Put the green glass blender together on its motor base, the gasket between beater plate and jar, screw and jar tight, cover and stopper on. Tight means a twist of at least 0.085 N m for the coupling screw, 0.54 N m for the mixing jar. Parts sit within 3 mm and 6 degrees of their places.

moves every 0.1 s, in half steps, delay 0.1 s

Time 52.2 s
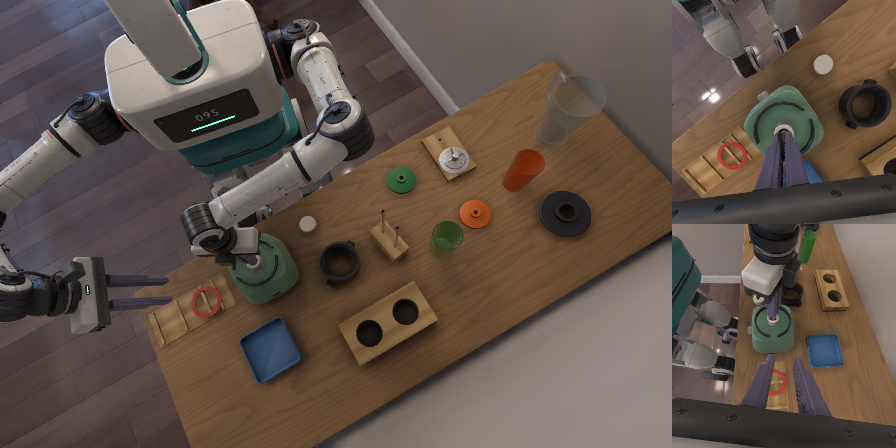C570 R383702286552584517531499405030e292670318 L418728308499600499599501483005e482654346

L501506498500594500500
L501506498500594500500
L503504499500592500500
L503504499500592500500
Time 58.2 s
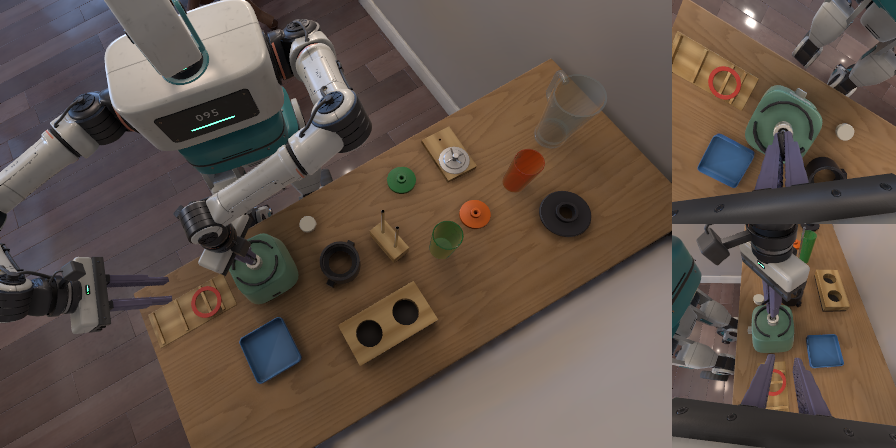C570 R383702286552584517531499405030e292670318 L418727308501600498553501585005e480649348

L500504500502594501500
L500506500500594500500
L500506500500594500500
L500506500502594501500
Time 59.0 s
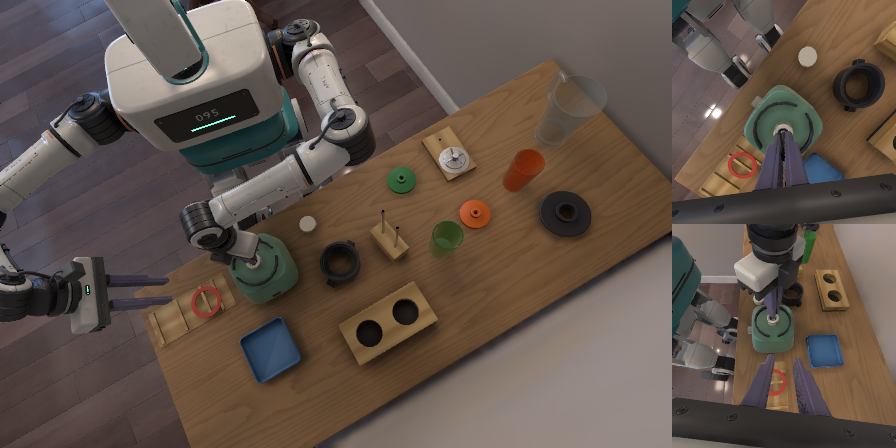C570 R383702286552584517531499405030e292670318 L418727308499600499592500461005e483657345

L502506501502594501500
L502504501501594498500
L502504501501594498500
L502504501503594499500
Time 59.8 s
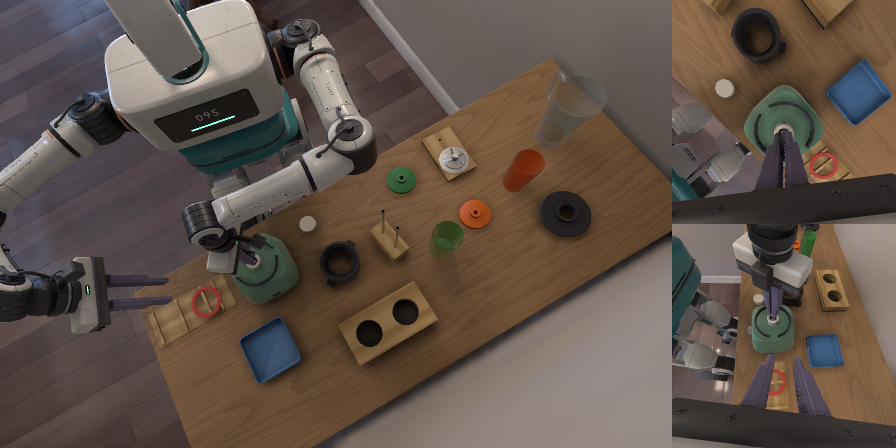C570 R383702286552584517531499405030e292670318 L417728308499600500475500403005e483664344

L502506501501594498500
L502506501501594498500
L502506501503594499500
L502506501502594501500
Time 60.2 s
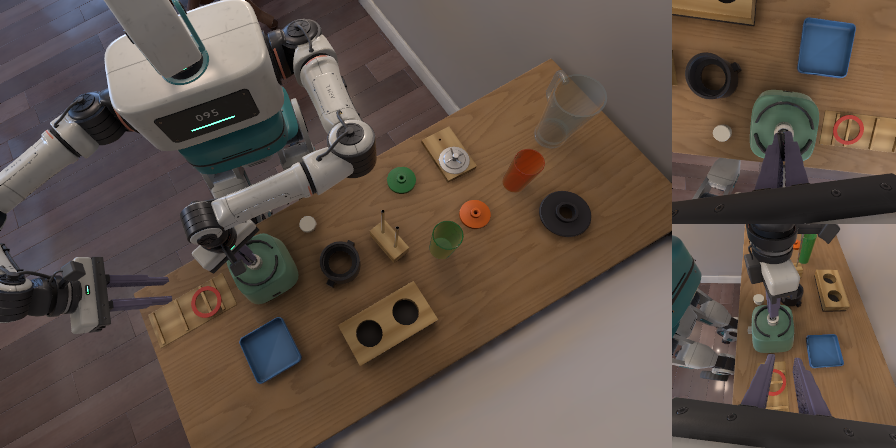C570 R383702286552584517531499405030e292670318 L417728308500600501418501443005e483666344

L502506501500594500500
L502506501501594498500
L502506501501594498500
L502504501501594498500
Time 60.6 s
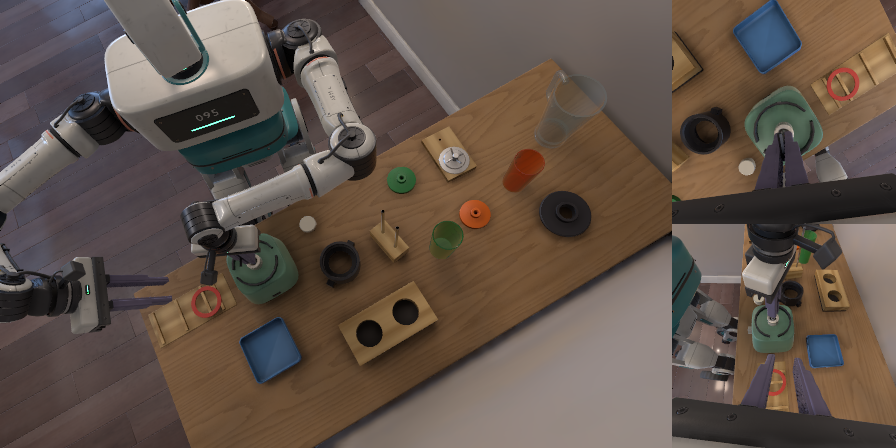C570 R383702286552584517531499405030e292670318 L417728308501600500401501510005e483668343

L502506501501594498500
L502506501501594498500
L502506501500570500500
L502506501500532500500
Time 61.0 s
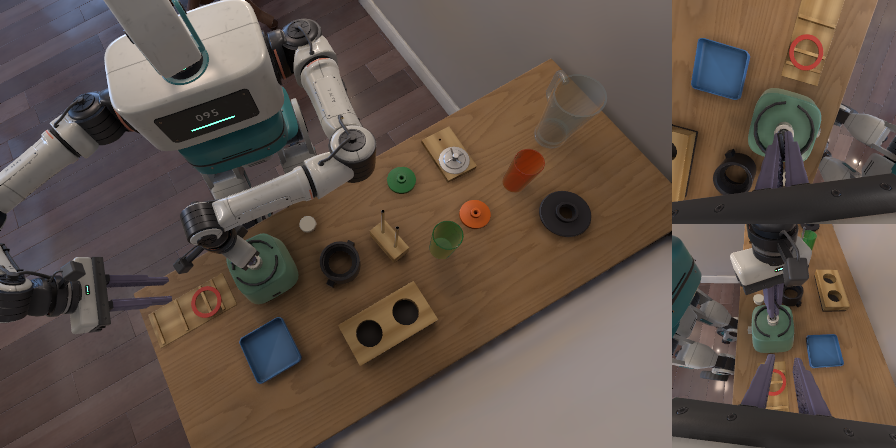C570 R383702286552584517531499405030e292670318 L417728308501600499426501567005e483669343

hold
hold
L500492500
L500486500503494499500
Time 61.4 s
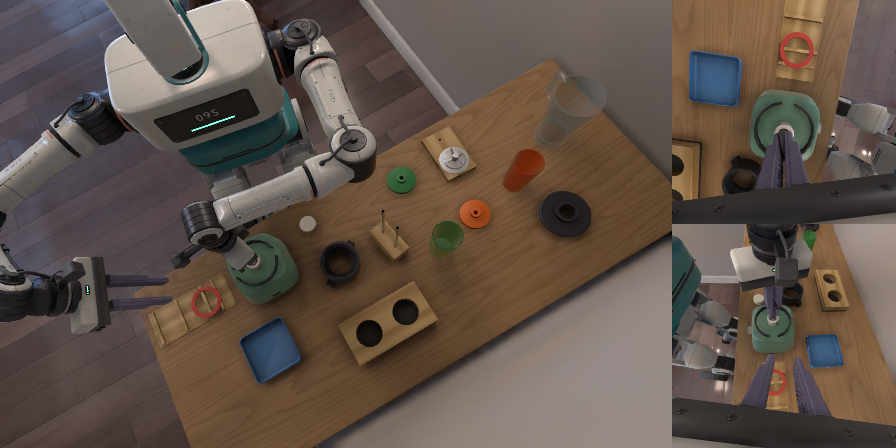C570 R383702286552584517531499405030e292670318 L417727308501600499428501570005e483669343

L500490500500456500500
L502498501500416500500
L503500499500400500500
L501500498500396500500
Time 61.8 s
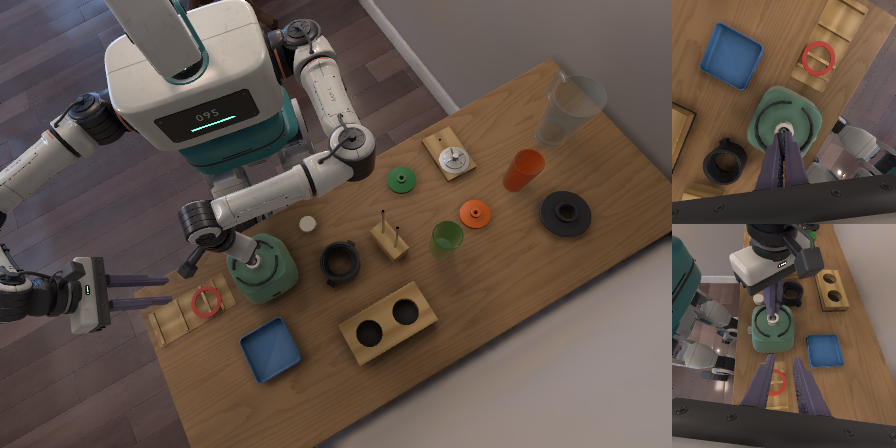C570 R383702286552584517531499405030e292670318 L417726308501600500403501523005e483668343

L500500500500394500500
L502500501499394502500
L502500501499396502500
L500500500500396500500
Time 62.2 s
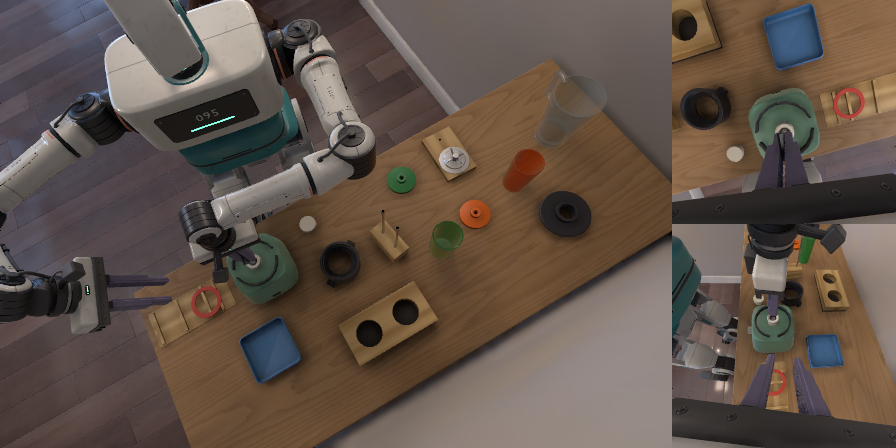C570 R383702286552584517531499405030e292670318 L418726308500600500416501446005e484666344

L500500500502394501500
L499500502499394502500e503486504
L500500500500396500500
L500500500500396500500
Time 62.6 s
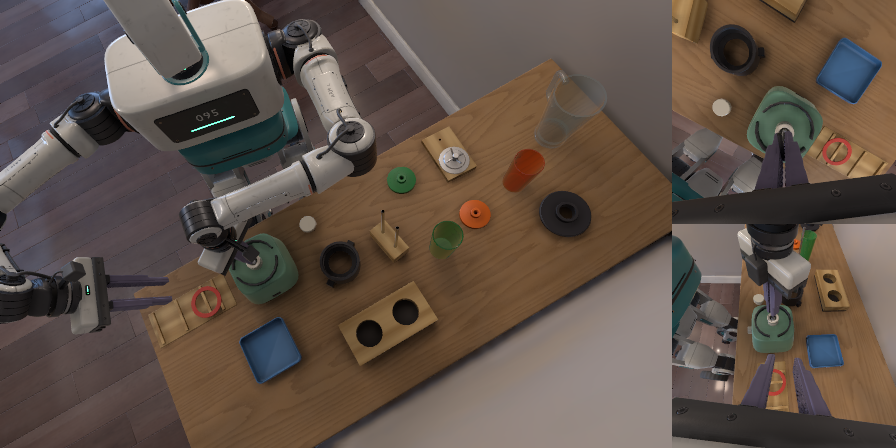C570 R383702286552584517532499405030e292669318 L418726308500600501482501402005e483663344

L500500500500396500500
L500500500499396502500
L500500500499394502500
L500500500500394500500e498482504
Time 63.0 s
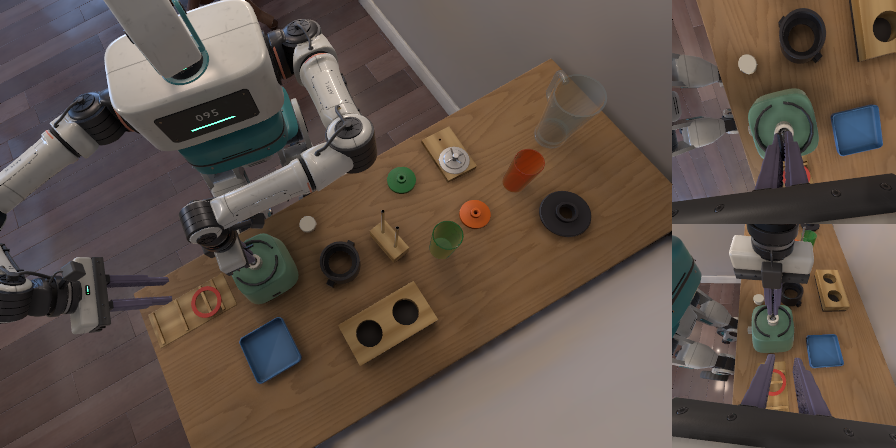C570 R383702286552584517531499405030e292669318 L418726308499600500559501419005e484661345

L500500500500396500500
L500500500500396500500
L500500500500394500500
L500500500500394500500
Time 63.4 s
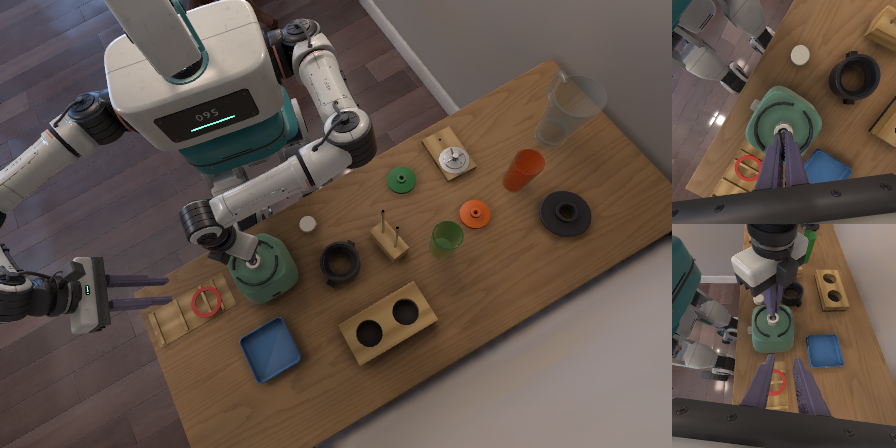C570 R383702286552584517531499405030e292669318 L418726308499600499599501487005e483657345

L500500500500396500500
L497500501500396500500e495478506
L498500499500396500500
L499498497500396500500
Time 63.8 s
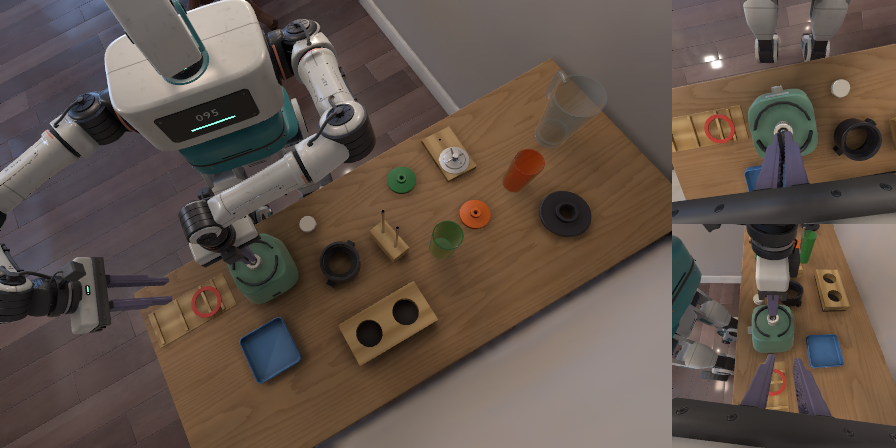C570 R383702286552584517531500405030e292670318 L418726308500600499578501562005e482653346

L501500498500394500500
L499502502500402500500
L499504502500440500500
L501510503
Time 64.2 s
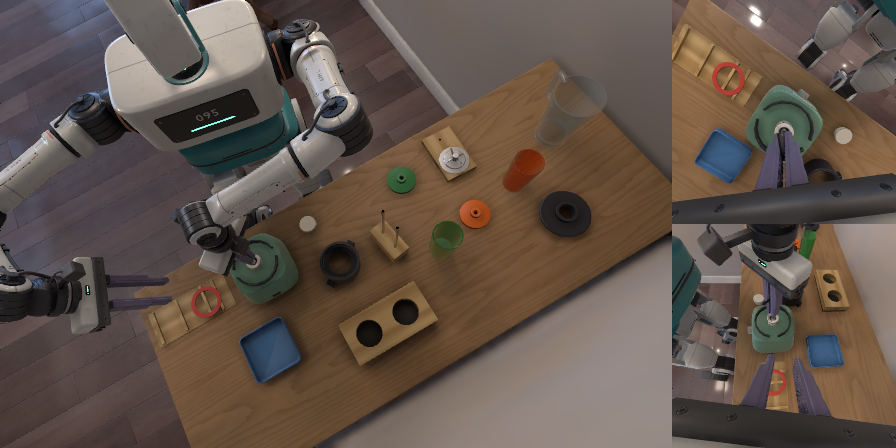C570 R383702286552584517531499405030e292670318 L417727308501600499523501597005e480650347

hold
hold
hold
L500502500500520500500
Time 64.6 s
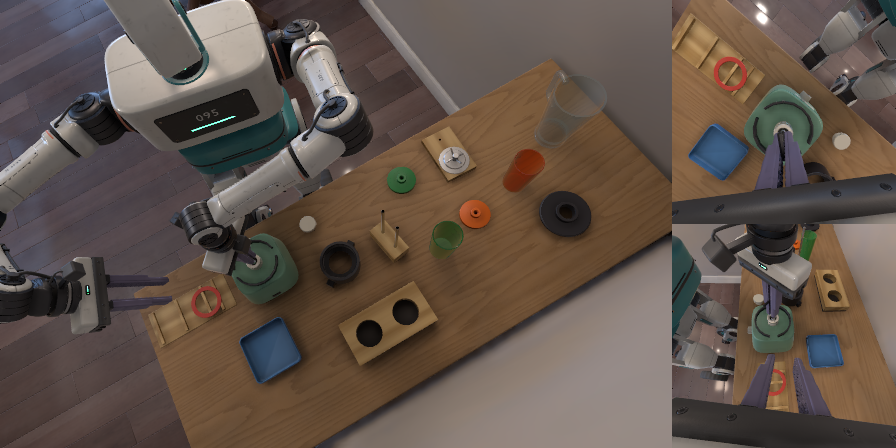C570 R383702286552584517531499405030e292670318 L417728308501600499522501598005e481650347

L500504500500558500500
L500506500500584500500
L500506500500592500500
L500506500500592500500
